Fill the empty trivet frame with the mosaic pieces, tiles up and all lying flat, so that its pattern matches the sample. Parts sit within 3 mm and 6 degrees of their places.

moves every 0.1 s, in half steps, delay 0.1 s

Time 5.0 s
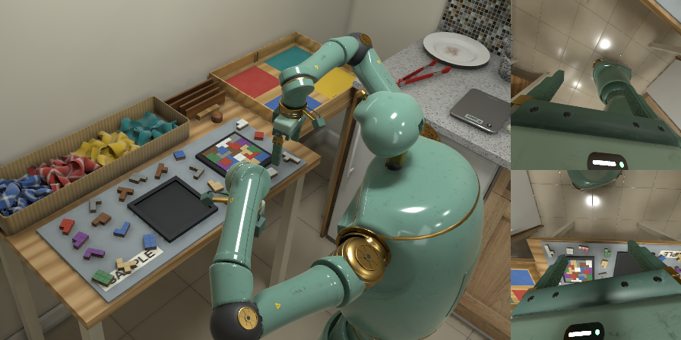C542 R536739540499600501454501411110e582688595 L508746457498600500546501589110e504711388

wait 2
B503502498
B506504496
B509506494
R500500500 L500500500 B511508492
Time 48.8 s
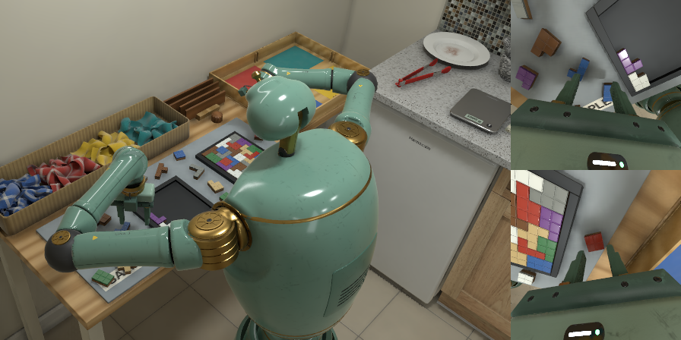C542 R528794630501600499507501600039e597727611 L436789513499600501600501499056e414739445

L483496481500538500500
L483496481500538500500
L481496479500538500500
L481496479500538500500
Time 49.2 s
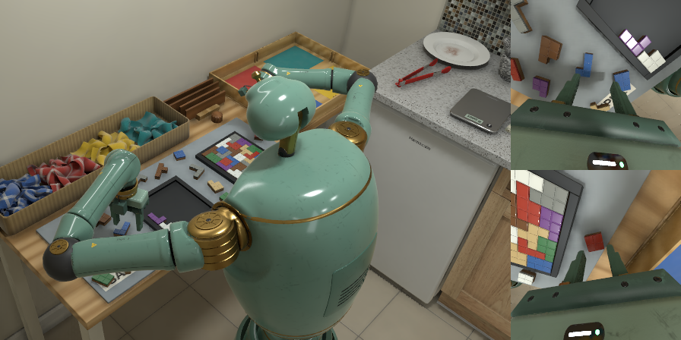C542 R528794630501600499507501600039e597727611 L431788509500600501595500468056e415740439

L483494481500538500500
L484496482500538500500
L483496481501538501500
L483496481500538503500
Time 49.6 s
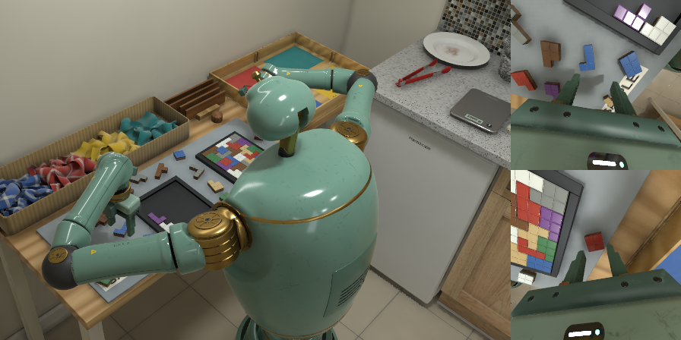C542 R528794630501600499507501600039e597727611 L428787506501600502584500446056e415740435

L483496481499538501500e505510482
L481496482500538500500
L480496480500538500500
L481494479500538500500
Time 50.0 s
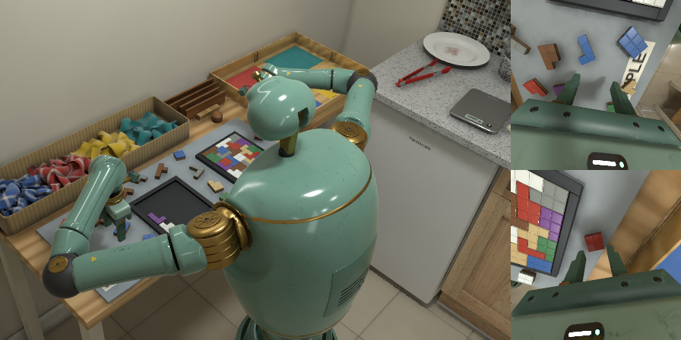C542 R528794630501600499507501600039e597727611 L423787502500600502563501422056e417742430

L483494481500538500500
L481496482500538500500
L481496482500538500500
L483496481500538500500
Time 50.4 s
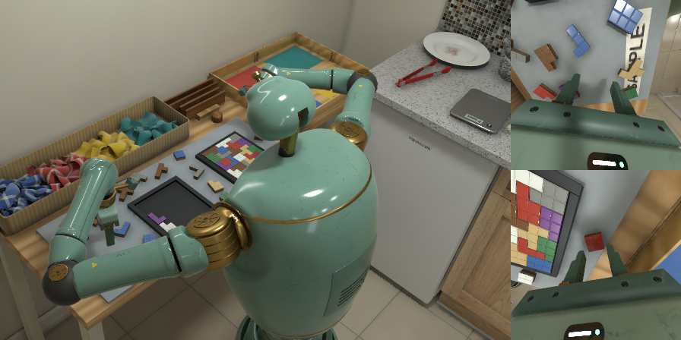C542 R528794630501600499507501600039e597727611 L419786498501600501539501408056e418742426

L481496479500536500500
L481496479500538500500
L480496480499538501500
L483496481500538503500
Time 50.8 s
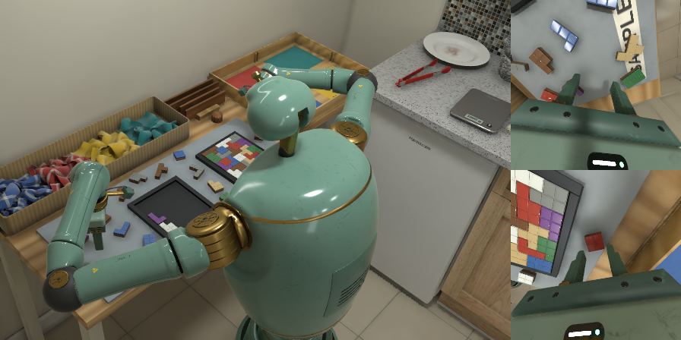C542 R528794630501600499507501600039e597727611 L416785495502600501516501401056e419742423

L485496484500534500500
L487494485500530500500
L488496489500524500500
L492498491500518500500
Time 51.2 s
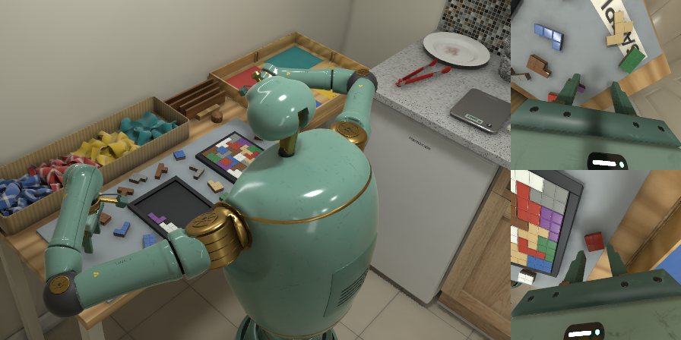C542 R528794630501600499507501600039e597727611 L412784492501600501490501400056e420742420

L496498496500510500500
hold
hold
R500506500
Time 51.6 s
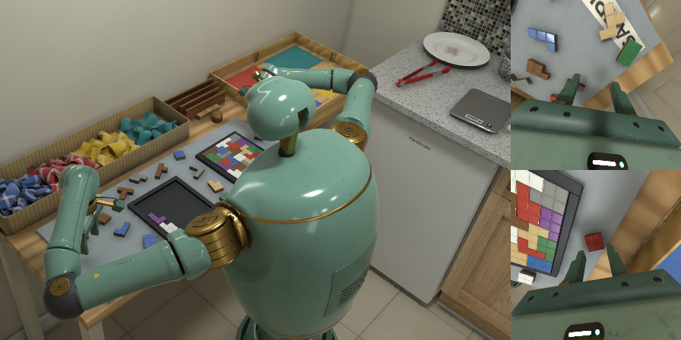C542 R528794630501600499507501600039e597727611 L411784491502600500482501402056e420742419

R499512501
R499516501
R500514500
R501512499
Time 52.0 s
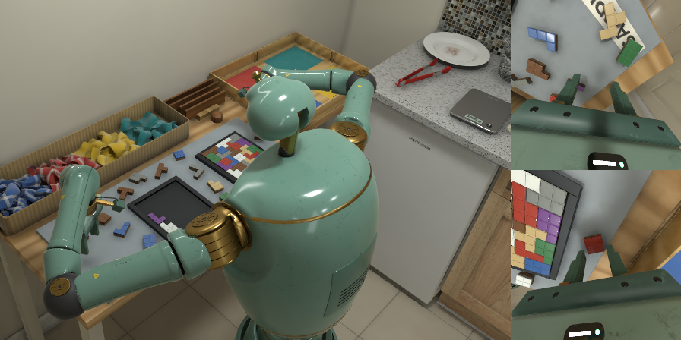C542 R528796630501600499507501600039e597728611 L411784491501600500482501402056e420742419

R500508500
R500504500
hold
hold
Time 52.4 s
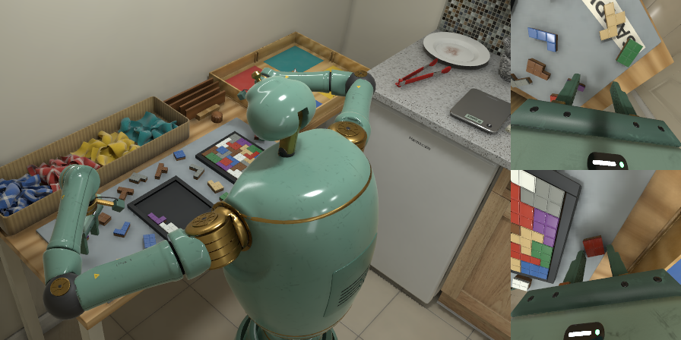C542 R528798630501600499507501600039e596729611 L411784491501600500482501402056e420742419

R501498499500500500497
R501498499500500500497
R500498500500500500497
R500500500500500500497
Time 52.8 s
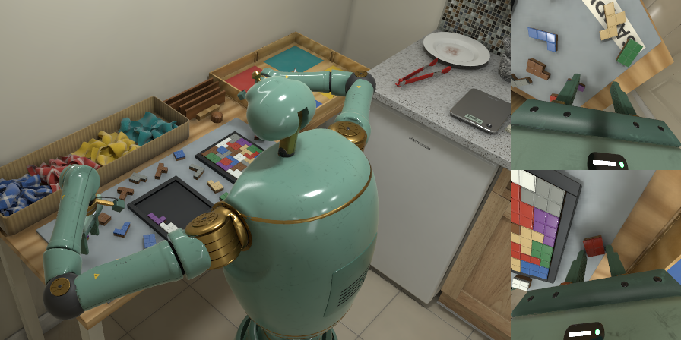C542 R528798630501600499507501600034e596729611 L411784491501600500482501402056e420742419

R500500500500500500497
R501500499500500500497
R501498499500500500497
hold
R500498500500500500497
R500500500500500500497
R500500500500500500497
R501498499500500500497
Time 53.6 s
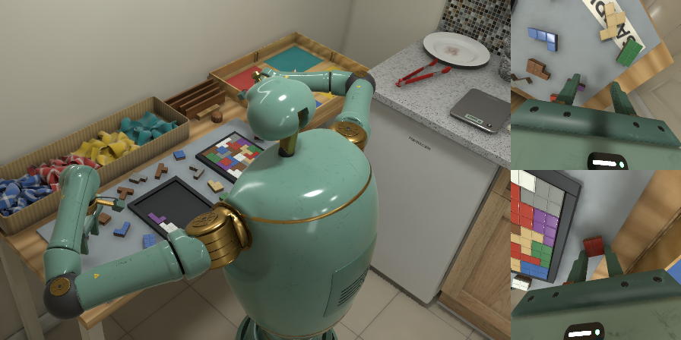C542 R528798630501600499507501600031e596729611 L411784491501600500482501402056e420742419

R501498499500500500497
R501498499500500500497
R500494500500500500497
R500486500500500500497
R500476500500500500497
R500470497500500500497
